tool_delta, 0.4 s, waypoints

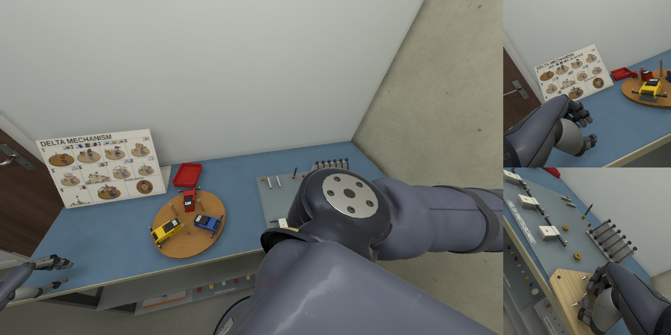R 513 655 364, -5 100 7, -57 -8 82, 4, tips 18 33 106, 18 61 107, 7 44 75, -10 40 66, -22 39 60. L -545 561 120, 27 88 38, 19 34 -92, 20, tips 15 -30 124, 21 -64 126, 4 -64 125, -12 -65 122, -27 -67 110. Base. Head -55 46. Camera 662, 0 72 70, 100 0 0

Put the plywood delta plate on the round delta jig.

R500500501500500500498t500503501i500497501m499500500r500500500l500500500 L499500500500500500499t500500500i500500500m500500500r500499500l500499500 B500500500
